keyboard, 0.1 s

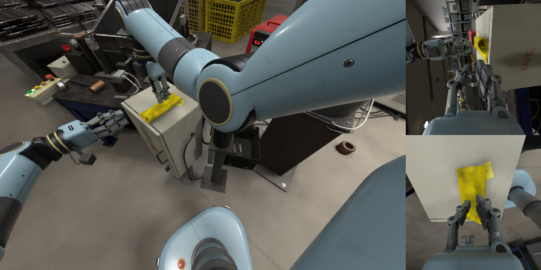R -154 328 400, 0 100 -2, 77 -1 -64, 13. L -265 325 304, 69 12 72, -15 99 -2, 15. Camera 1194, 0 82 58, 100 0 0

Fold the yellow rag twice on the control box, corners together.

R> f5
